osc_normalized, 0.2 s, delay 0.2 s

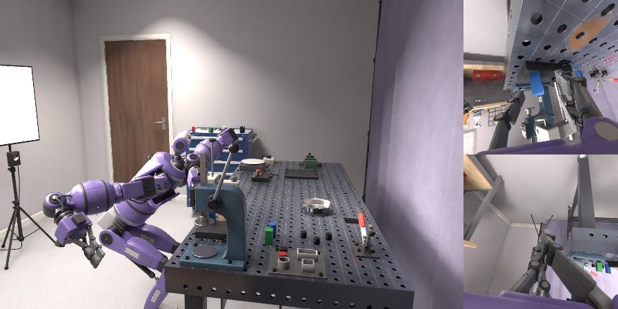R 205 -863 55, 76 -25 -60, 31 95 0, 0. L 442 -364 103, 47 -70 -54, 83 55 0, 70. Camera 826 -1803 609, -18 96 -20, 98 18 0

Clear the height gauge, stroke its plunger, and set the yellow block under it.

[0.000, 0.000, 0.000, 0.000, 0.000, 0.000, 1.00, 0.006, -0.022, -0.008, 0.000, 0.000, 0.000, -0.09]
